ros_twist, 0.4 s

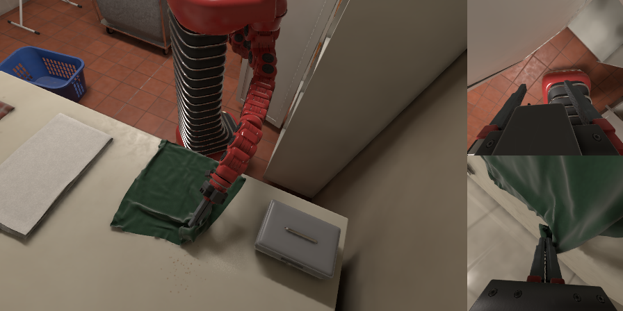R -396 -809 963, -73 -47 -49, 68 -44 -59, 2. L 407 169 697, 0 0 -100, 0 -100 0, 80. Camera -451 -1032 1750, 29 45 -84, 92 -38 12

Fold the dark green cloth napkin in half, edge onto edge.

right_twist: {linear: {x: 0.012, y: -0.018, z: -0.054}, angular: {x: 0.41, y: 0.25, z: 0.35}}
right_gripper: {position: 0.003}
left_twist: {linear: {x: 0.000, y: 0.000, z: 0.000}, angular: {x: 0.00, y: 0.00, z: 0.00}}
left_gripper: {position: 0.080}
